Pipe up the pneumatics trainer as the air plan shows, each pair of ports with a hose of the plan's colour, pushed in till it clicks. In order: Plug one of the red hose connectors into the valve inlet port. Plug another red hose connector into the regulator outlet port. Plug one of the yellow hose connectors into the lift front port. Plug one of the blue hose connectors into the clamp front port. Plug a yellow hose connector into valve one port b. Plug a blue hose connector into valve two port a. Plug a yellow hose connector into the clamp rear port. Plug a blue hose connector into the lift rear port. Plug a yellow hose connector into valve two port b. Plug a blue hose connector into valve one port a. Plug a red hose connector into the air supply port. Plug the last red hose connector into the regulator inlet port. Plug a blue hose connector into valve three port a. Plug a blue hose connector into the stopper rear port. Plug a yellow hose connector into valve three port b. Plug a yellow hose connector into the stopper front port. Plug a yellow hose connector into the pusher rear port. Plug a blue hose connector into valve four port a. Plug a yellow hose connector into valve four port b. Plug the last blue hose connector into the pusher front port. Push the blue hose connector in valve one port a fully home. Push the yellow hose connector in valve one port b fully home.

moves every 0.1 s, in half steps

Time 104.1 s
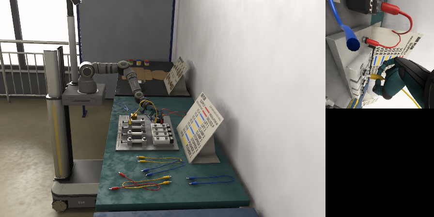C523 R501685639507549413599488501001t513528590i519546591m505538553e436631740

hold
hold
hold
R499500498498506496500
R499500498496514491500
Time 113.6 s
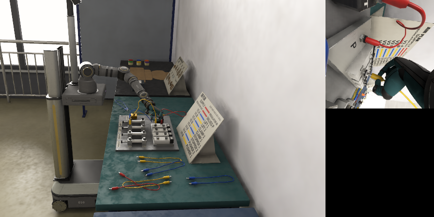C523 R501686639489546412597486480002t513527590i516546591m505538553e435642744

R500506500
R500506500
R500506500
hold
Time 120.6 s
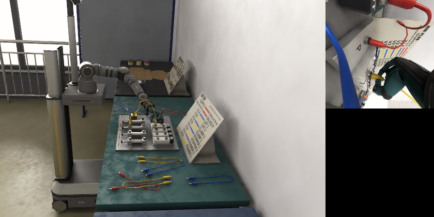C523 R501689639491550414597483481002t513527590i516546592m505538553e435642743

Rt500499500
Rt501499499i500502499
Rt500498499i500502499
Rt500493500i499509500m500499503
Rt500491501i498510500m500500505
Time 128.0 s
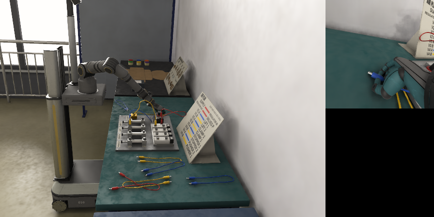C523 R510709719524589539584500446000t515529590i516546591m505536557e422614692

hold
Rm500500498
Rm500501498
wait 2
R498474496494502502500
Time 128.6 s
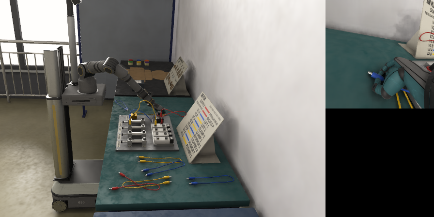C523 R510709719524589539584500446001t515529590i516547591m505537553e422615692

R493446490488504507500
R484418478478506514500t502516490i503484489e491390580
R475402463470508521500t501512494i502488493m500501499e483376609
R469394448463510525500e472382608
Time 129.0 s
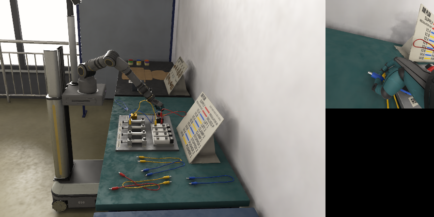C523 R507700717520593530583500444001t515529590i516547591m505538553e421602701

R464390437459512526500t502513493i503487492e459402583
R457396429460512528500t502515491i503485490
R452410427459512532500t503517490i504484489
R451424430462510534500t502518489i504483488
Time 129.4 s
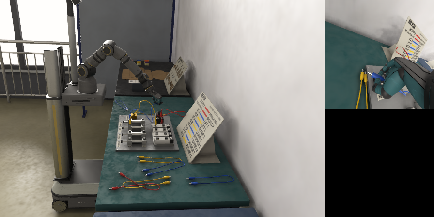C523 R501684706508599509579499439001t515529590i516546591m505538552e415589711

R456438436462510534500
R465452448466510532500
R474464459467510529500
R485478474472508527500
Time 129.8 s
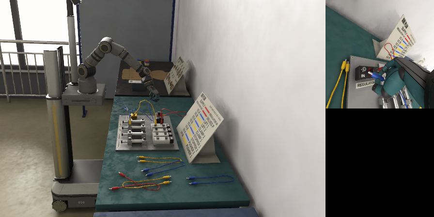C523 R495676696492599490576500435001t514529590i516546591m505538552e412586712

R491486484476506521500
Rt502516491i503485490
R499496498492502508500t502512494i503488493
Rt501508497i501492496
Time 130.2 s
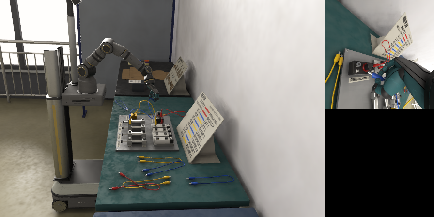C523 R494674694483597481574500433001t514529590i516546591m505538552e414587713

Rt501508496
R500500500i502492495
hold
B500499500
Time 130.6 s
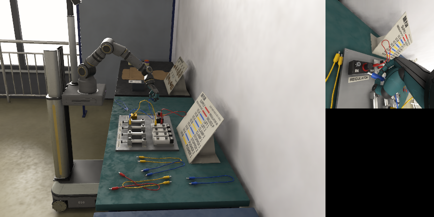C523 R494674694482596480574500433002t514528590i517546592m505538552e414587713

B500493500
B500480500
R500500496500500500500 B500465500
B500452499
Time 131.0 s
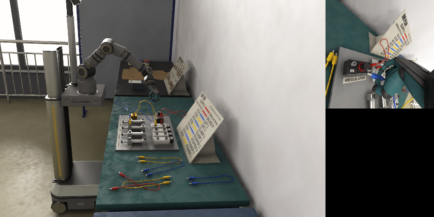C523 R494674687482596480574500433002t514528590i518546592m505538552e415587706

B500443499
B500437499
B500435500
B500438500
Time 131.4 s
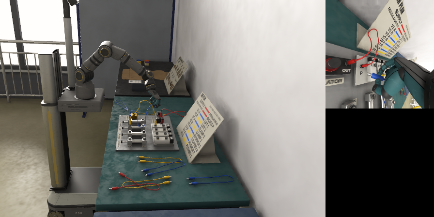C523 R497674662482596480574500433002t514528590i518546592m505538552e417587681

B500444500
Rt503508496 B500454499
B500467499
B500483500
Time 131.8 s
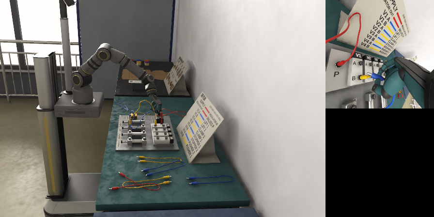C523 R498674642482596481574500433002t515528590i518546592m505538552e419587662

B505495500
B518500500
B534500500
B546500500
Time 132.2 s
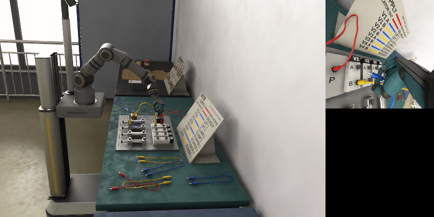C523 R504674642482596480574500433002t515528590i518546592m505538552e426587661

B550500499
B546500499
B533500500
B516500500
